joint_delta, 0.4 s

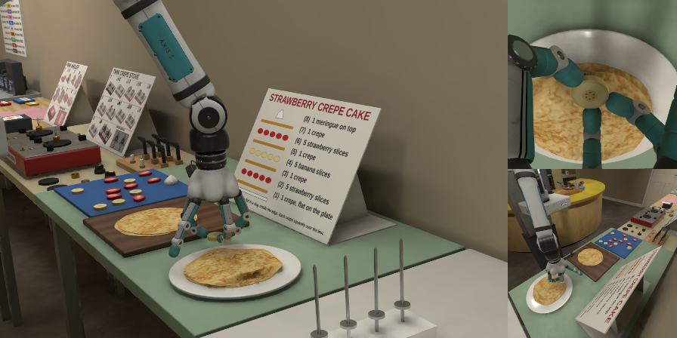R joints 34 49 105 1 27 32, 484 -281 46, 0 1 -100, 40 -91 -1, 29, tips 0 -26 133, 106 -34 135, 12 17 132, -13 17 133, -105 -34 136. Torso joints 830. Base. Camera -314 -1355 544, 62 74 -26, 75 -65 -6

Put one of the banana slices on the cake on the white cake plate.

R530530481492488478497t500501499i500500500m500499499r501499499l501500501
